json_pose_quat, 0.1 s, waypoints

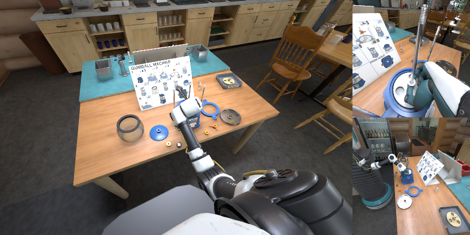R 560 -345 136, 50 12 -86, 28 -96 2, 8, tips 18 30 107, 18 61 108, 7 45 63, -10 43 56, -22 42 51. Base. Head -25 48. Camera 83 -36 711, 57 -28 -77, -42 -91 2
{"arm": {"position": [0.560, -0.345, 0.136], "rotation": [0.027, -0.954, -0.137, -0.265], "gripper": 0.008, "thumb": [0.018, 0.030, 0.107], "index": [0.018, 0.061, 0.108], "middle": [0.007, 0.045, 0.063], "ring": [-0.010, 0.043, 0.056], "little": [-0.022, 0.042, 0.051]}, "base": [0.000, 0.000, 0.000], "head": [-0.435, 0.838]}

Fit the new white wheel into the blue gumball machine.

{"arm": {"position": [0.560, -0.345, 0.156], "rotation": [0.028, -0.954, -0.137, -0.265], "gripper": 0.016, "thumb": [0.017, 0.022, 0.107], "index": [0.017, 0.069, 0.108], "middle": [0.007, 0.044, 0.064], "little": [-0.021, 0.041, 0.053]}, "base": [0.000, 0.001, 0.000], "head": [-0.432, 0.839]}
